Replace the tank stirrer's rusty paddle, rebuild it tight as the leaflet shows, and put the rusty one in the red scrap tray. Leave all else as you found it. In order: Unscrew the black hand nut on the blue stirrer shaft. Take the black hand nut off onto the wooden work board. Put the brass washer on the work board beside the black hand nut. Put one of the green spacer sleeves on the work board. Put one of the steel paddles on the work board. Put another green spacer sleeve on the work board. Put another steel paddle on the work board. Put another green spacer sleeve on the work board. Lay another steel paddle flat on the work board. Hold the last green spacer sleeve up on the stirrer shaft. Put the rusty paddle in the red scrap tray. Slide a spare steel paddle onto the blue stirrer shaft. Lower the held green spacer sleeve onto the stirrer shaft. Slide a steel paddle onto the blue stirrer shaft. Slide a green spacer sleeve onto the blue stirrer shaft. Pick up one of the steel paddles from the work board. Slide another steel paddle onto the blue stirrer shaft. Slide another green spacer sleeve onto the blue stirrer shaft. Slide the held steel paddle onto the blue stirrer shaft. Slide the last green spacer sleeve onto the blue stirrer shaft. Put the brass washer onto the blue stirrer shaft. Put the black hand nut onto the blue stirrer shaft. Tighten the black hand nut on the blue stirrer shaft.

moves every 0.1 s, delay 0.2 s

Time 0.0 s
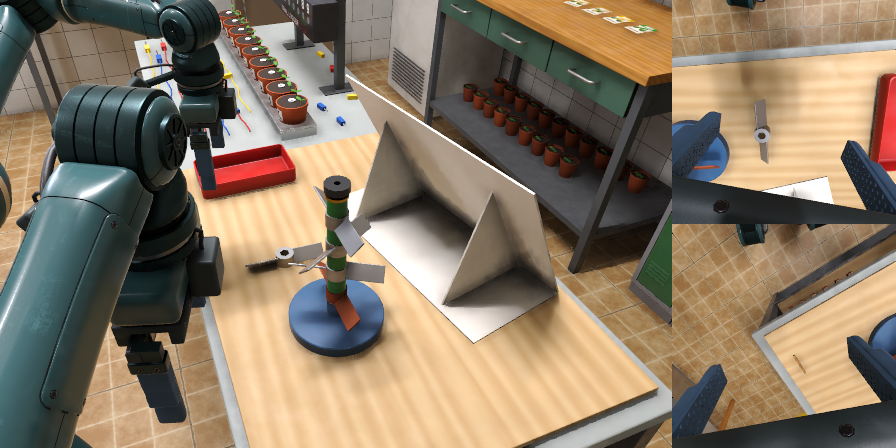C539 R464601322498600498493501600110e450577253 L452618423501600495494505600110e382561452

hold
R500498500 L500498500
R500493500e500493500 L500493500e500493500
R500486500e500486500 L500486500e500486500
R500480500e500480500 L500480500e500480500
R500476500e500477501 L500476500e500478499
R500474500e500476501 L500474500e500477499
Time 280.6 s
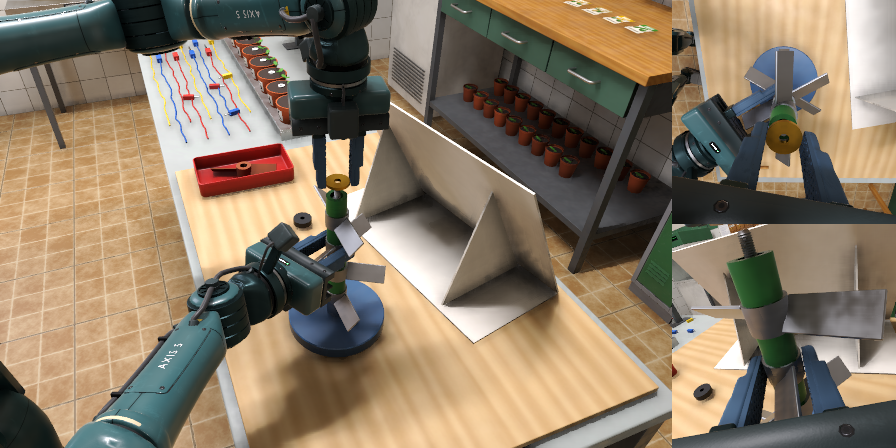C539 R504624386561516578579500438033e450591275 L501601383495600499599505514031e437560424

L500502500
L500502500
hold
hold
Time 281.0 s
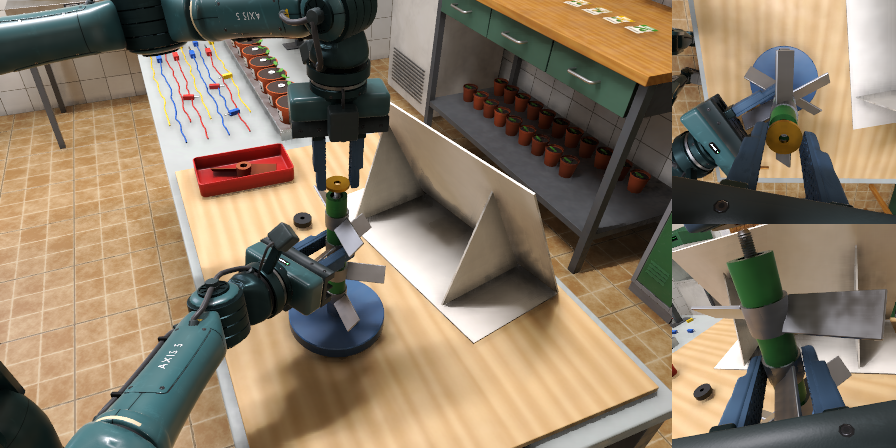C539 R504624386561516578579500438033e450591275 L501602383495600499599505514031e437560424

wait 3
L500502500
L500503500
L500505501
L501505501
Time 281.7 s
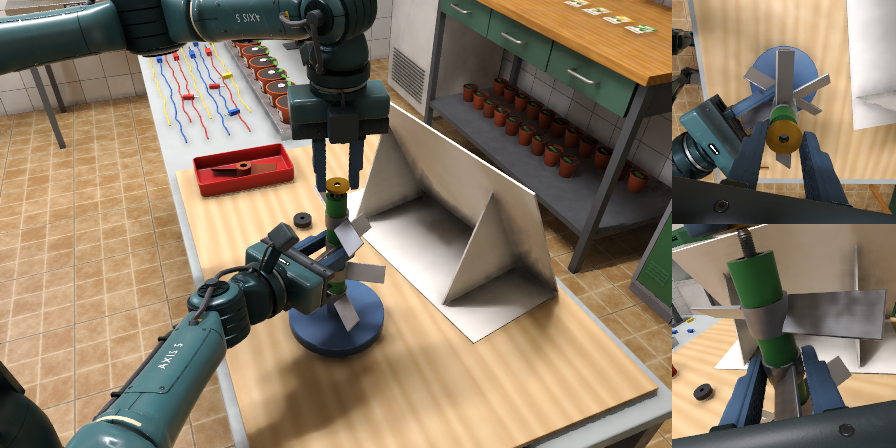C539 R504624386561516578579500438033e450591275 L501602383495600499599505514031e437560424

L501505501
L500504500
L500504500
L500503500
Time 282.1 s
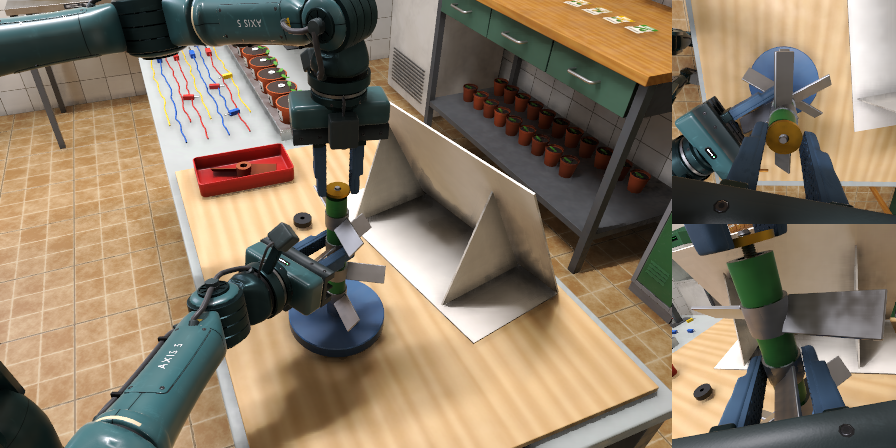C539 R504624386561516578579500438033e450591275 L501605384495600499599505514031e437561425

L500502500
hold
hold
L500500500500500500517
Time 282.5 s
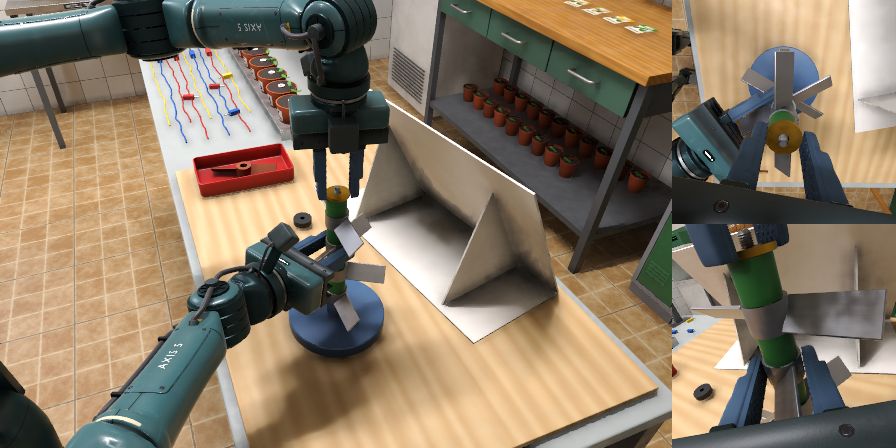C539 R504624386561516578579500438033e450591275 L501606384495600499599505514031e437562425

hold
hold
hold
hold
